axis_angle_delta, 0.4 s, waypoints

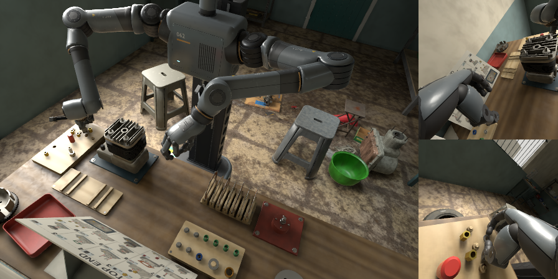R 420 -392 0, 0 1 -100, -76 -65 0, 3, tips 18 33 107, 25 61 108, 6 44 66, -13 41 59. L 505 144 243, 0 0 -100, -83 57 0, 47, tips 17 -15 124, 26 -78 125, 6 -78 125, -13 -40 66. Base. Camera 946 400 832, -65 -24 -72, -43 90 9

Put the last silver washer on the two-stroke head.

right position: 0.0 0.0 0.4; gripper: 0.1; thumb: 0.0 0.3 -0.1; index: 0.0 -0.3 -0.1; middle: 0.0 0.0 0.0; ring: 0.0 0.0 0.0
left position: 0.0 0.0 0.0; gripper: 4.7; thumb: 0.0 0.0 0.0; index: 0.0 -0.1 0.0; middle: 0.0 0.0 0.0; ring: 0.0 0.0 -0.1
base: 0.0 0.0 0.0
